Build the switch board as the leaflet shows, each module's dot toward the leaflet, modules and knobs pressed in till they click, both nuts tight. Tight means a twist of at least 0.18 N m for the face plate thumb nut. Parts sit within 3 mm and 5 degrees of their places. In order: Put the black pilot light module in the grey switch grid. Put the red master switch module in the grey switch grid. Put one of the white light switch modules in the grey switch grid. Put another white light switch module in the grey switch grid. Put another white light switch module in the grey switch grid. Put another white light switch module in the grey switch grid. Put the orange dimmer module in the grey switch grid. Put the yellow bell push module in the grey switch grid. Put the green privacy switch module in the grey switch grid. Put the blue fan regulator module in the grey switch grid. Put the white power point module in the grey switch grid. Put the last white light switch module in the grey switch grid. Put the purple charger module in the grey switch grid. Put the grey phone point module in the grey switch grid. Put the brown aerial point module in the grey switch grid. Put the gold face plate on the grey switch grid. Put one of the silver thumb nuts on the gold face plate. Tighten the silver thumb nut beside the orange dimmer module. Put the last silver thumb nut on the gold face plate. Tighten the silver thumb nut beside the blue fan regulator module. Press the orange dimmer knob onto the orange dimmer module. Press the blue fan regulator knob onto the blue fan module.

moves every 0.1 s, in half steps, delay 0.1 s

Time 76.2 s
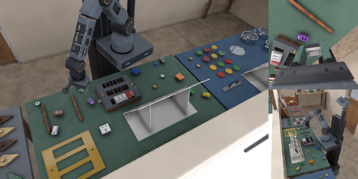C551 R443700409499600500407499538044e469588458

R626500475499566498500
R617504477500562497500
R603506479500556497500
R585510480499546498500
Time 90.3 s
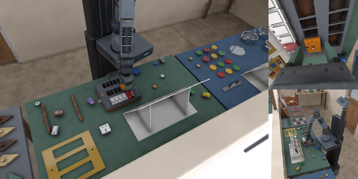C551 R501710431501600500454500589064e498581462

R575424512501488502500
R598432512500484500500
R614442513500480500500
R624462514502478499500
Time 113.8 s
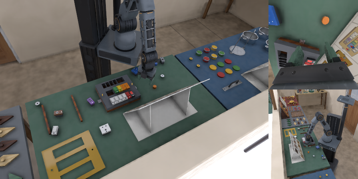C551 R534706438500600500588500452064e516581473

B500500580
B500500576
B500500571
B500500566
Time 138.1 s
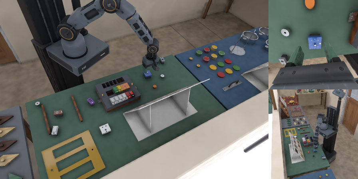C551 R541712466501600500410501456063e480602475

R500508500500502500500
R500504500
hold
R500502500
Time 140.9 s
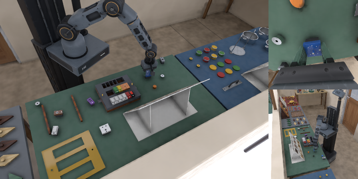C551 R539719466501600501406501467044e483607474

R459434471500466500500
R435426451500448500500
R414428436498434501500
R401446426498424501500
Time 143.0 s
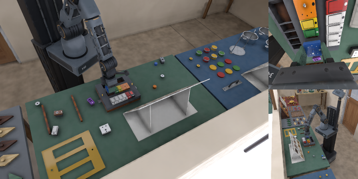C551 R478706420500600500546500411044e448584452

R502506499
R500512497
R499518498500502500500
R498520501
R500526500
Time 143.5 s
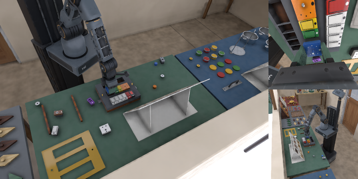C551 R478708419500600501546500411044e449585451

R501528502
R503530500
R503528500
R501520502
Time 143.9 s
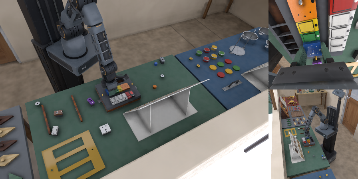C551 R478714419500600500546500411044e452589447

R501512502
R503510500
R503506500
hold
R503504500
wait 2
R503504500499500498520
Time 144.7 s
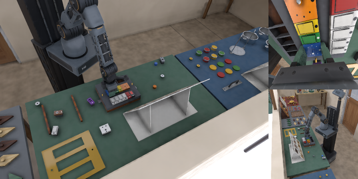C551 R478716419500600501546501411044e453590446

R503502500
hold
hold
R503500500
R500496500
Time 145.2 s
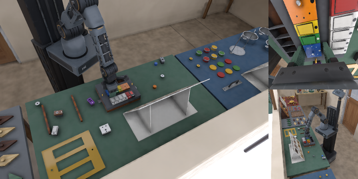C551 R479716419500600500546500411060e453590446

R499488498
R499478498
R499466491
R499460481
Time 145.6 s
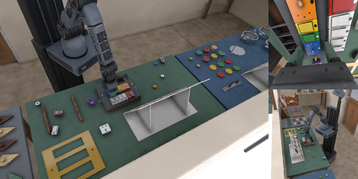C551 R479712419500600500546500411064e452588448

R498470460
R495486439
R494496413
R492500394
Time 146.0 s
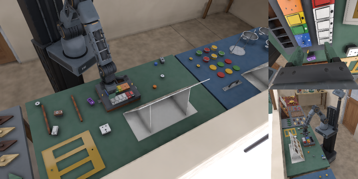C551 R478707409500600500546500411064e448587447

R494502383500502500500
R494502380
R493500381
R492498387
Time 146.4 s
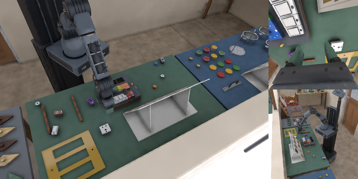C551 R476707384500600501545501411064e447595436

R491502403
R494510420500502500500
R496522441
R499532458
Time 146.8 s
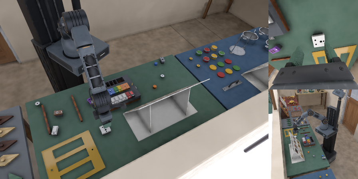C551 R475708365500600501544501410064e446605425

R502534479
R502528493
R500518500
R500512500
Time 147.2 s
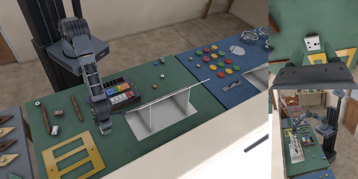C551 R475715361500600501544501410064e447612421

hold
hold
hold
R501508502
R501518502
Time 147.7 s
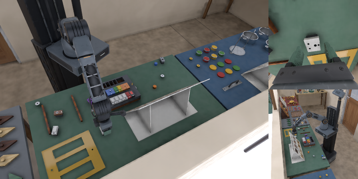C551 R475716361500600501544501410064e447613420

R501522502
R500520503
R500516503
R501510502
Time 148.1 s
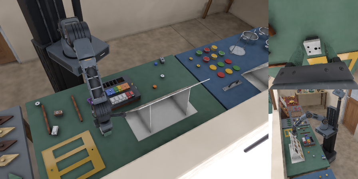C551 R475720361500600501544501410064e448615419

hold
hold
hold
R500500500500498500472
hold
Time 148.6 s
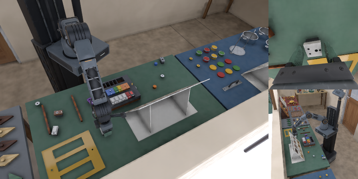C551 R475721361500600501544501410064e448616419

hold
hold
hold
hold
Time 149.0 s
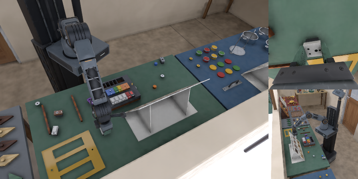C551 R475721361500600501545501411044e448616419

R500494503
R501482504
R503460515
R506440535
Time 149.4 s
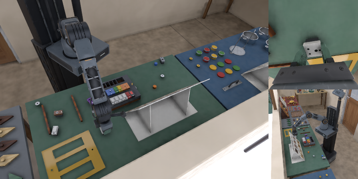C551 R475720362500600501545500411044e448615420

R512428563
R519428587
R524438604
R525454616
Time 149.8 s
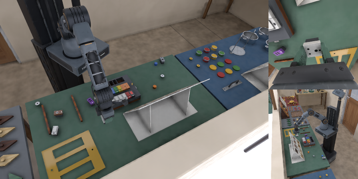C551 R478706374501600500545500411044e447600430

R524474624
R525490626501498502500
R525498626
R526500624
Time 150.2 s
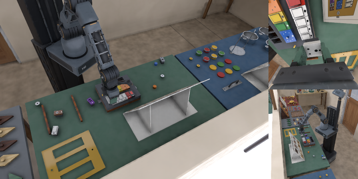C551 R483699399500600500545500411044e448588445

R526500624502500499500
R528500623
R528500616502498499500
R523502602
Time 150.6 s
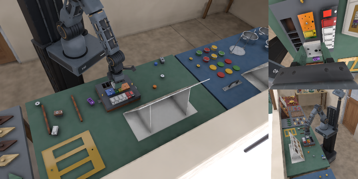C551 R488699425500600500546500411044e449582458

R516508583
R510516562
R507522540
R504522519
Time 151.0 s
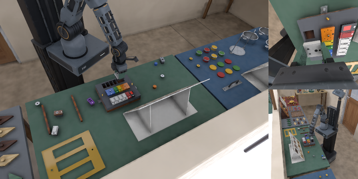C551 R492701443500600500546500411044e451580466

R502518506
R501512502
R501506502
R500502500
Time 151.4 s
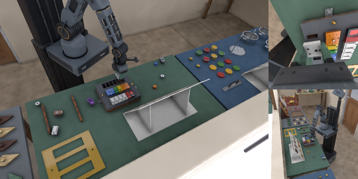C551 R493705446500600501546500411044e454582465

hold
hold
R500500500
R500504500
R501508502
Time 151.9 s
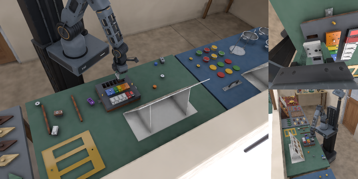C551 R493705446501600500546500411044e454582465

R501516502
R501522502
R500526500
R502530499
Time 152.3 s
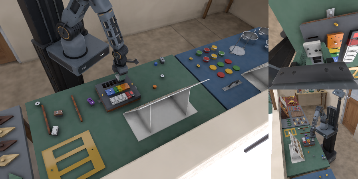C551 R493709446500600501546500411044e457584464

R502530499
R500528500
R500524500
R501518502
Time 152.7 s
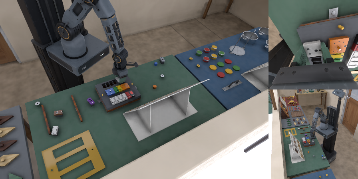C551 R493715446500600501546500411044e461588462

hold
R500508500
R500504500
hold
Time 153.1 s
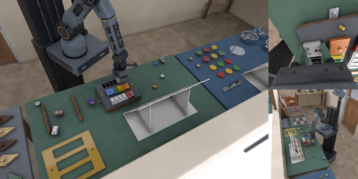C551 R493716446500600501546500411044e462588461

hold
R500504500500500500520
R500502500
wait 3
R500498500
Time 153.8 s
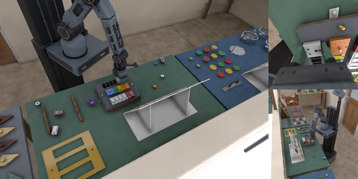C551 R493716446500600501547500411054e462588461

R500486500
R499472498
R490458493500502500500
R480452483
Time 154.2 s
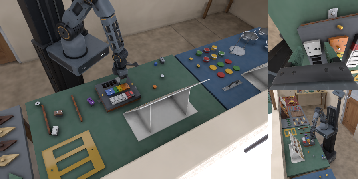C551 R493713446500600501547500411064e460587462

R461460464500506500500
R445476446500508500500
R433492428500510500500
R421502416500512503500
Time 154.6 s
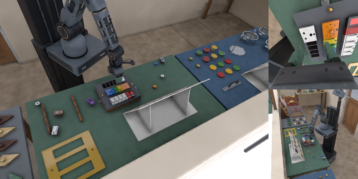C551 R485705439501600501543500410064e450581462

R414502412500514503500
R411500412498514501500
R411500409498514501500
R412504406500514500500
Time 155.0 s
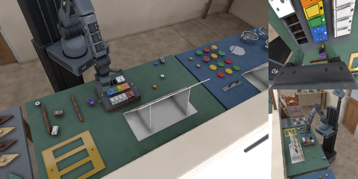C551 R468705421501600501534500406064e442581453

R412506406500514500500
R410504407498514501500
R412502406500514503500
R410504404500514503500
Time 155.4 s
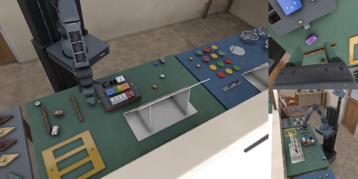C551 R449705401501600501524501403064e433584443

R411502402498514501500
R409498403498514501500
R412498406498514501500
R414500409498512501500
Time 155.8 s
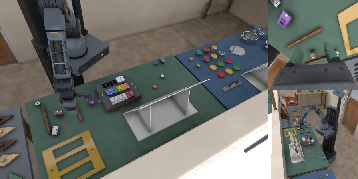C551 R430705381501600501514501401064e424590433

R423504418498512501500
R434508430500510503500
R448524446500508503500
R462538461500506500500
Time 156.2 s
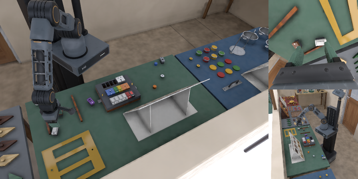C551 R414706363501600501506501400064e416598425

R478544477
R492540489
R498530497498500501500
R500520500
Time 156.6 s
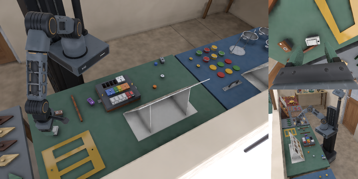C551 R408714358501600501503501400064e413606419

R500510500
hold
hold
R498506501
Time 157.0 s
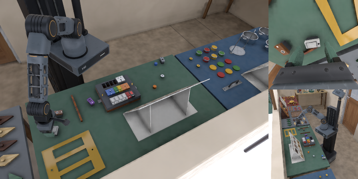C551 R408717358500600501503501400064e413608418

R497514500500498500500
R497520500
R498520501
R500514500
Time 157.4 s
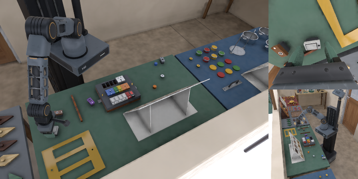C551 R408720358500600501504501400064e413609417

R500508500
hold
hold
R500500500
hold
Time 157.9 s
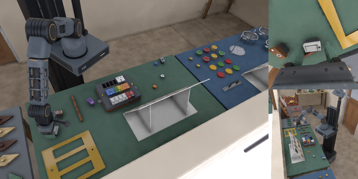C551 R408721358500600501504501400064e412610416

R500500500500500500472
hold
hold
hold
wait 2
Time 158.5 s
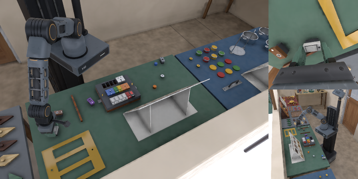C551 R408721358500600501504501400045e412610416

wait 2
R500498500
R500488500500500500490
R501472502
R508448511500498500500
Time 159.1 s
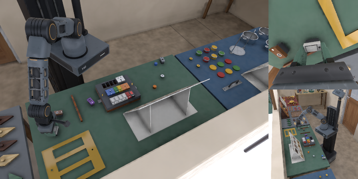C551 R408720358500600501504501400044e412610416

R518430521500496500500
R535424541500494500500
R550432558500492500500
R567450575500488500500
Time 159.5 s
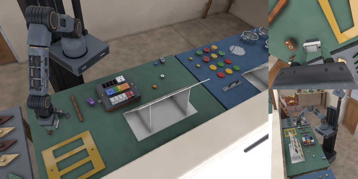C551 R412707363500600500506500400044e415599424

R580468585502486499500
R586486594502486499500
R585496596502484499500
R586498598502484499500
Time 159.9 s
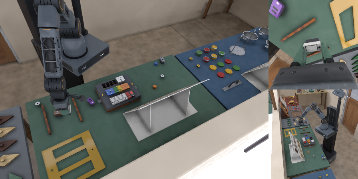C551 R427700380500600500515500401044e422587437

R588496597502486499500
R589496598502486499500
R588498600502484499500
R588502597500484500500
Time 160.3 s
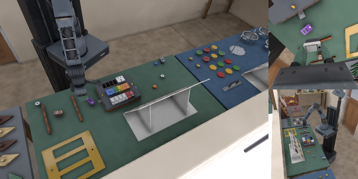C551 R446699401500600500526500404044e430580448

R588502594500486500500
R587500595502486499500
R582498596502486499500
R576500588502486499500
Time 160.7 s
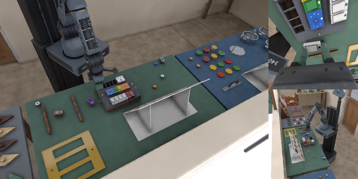C551 R464699421500600500537500407044e437578458

R569502574502488499500
R556512556502492499500
R541522542502494499500
R526528526502496499500
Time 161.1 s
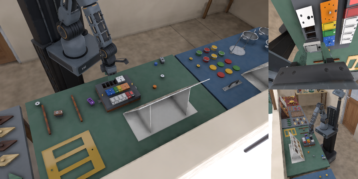C551 R478699437499600500544500410044e443578465

R513526511
R504518502
R501510502
hold
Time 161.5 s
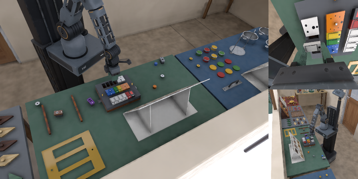C551 R482705441500600501546501411044e448580463

R500502500
hold
hold
R503504498
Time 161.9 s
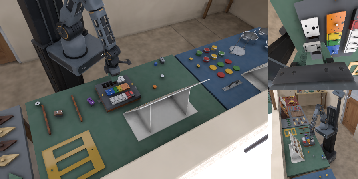C551 R482705441500600501546500411044e449580463

R506512498
R504520499
R500526500
R499530498
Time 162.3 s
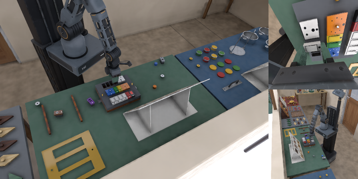C551 R482708441500600501546501411044e451582461

R498532501
R500530500
R500528500
R500524500
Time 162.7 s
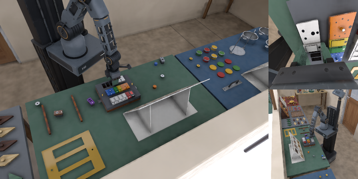C551 R482714441500600500546500411044e456585458

R500518500
R500510500
R501506502
hold
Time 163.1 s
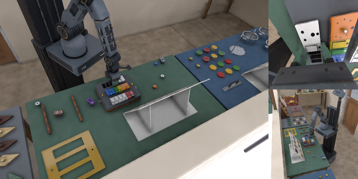C551 R482716441500600501546500411044e457587457

hold
R501502502500500500520
R500500500
hold
R501500502
